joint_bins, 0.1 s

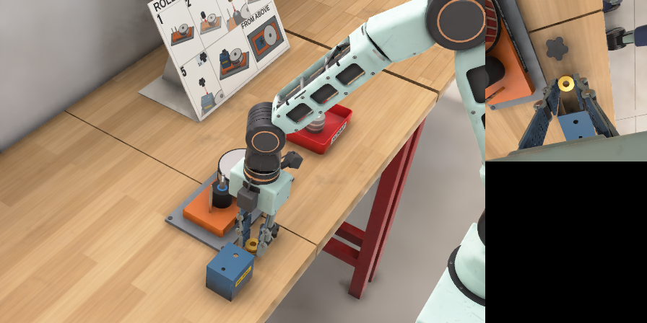R joints 0 26 20 117 -14 39 -60, 435 128 905, 0 0 -100, -100 0 0, 28. Torso joints 352. Base. Camera 27 882 1890, 38 -64 -67, -83 -56 7

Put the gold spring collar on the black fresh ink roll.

131 124 130 125 131 135 124 0 128 128 128 128
